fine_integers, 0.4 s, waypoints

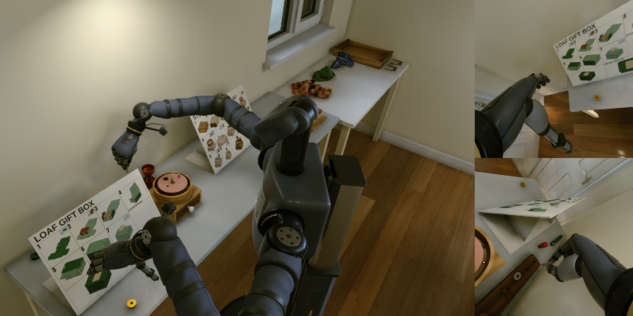R 629 -267 1018, 24 -7 -97, 27 96 0, 0, tips 16 37 124, 16 54 126, 7 45 63, -10 43 56, -22 42 51. L 455 284 1138, 0 0 -100, -98 18 0, 96, tips 15 28 114, 21 -121 114, 4 -122 115, -13 -122 112, -29 -118 91. Base. Camera 207 842 1954, 0 -79 -61, -100 -5 7
62902,-26671,101821,3955,28677,-524,0,1569,3724,12412,1628,5390,12557,672,4494,6257,-999,4320,5572,-2183,4176,5061,45528,28413,113759,-20097,24133,-29,9600,1533,2755,11410,2073,-12137,11416,419,-12169,11535,-1282,-12172,11191,-2860,-11800,9113,0,0,0

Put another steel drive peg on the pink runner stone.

53466,-27023,106043,-24,28973,-60,32,1707,4757,12107,1864,4268,12177,671,4495,6293,-1038,4279,5571,-2135,4155,5090,45494,28399,113766,-20096,24129,-35,9600,1517,2738,11420,2096,-12155,11407,418,-12162,11535,-1286,-12187,11184,-2854,-11813,9190,4,1,5
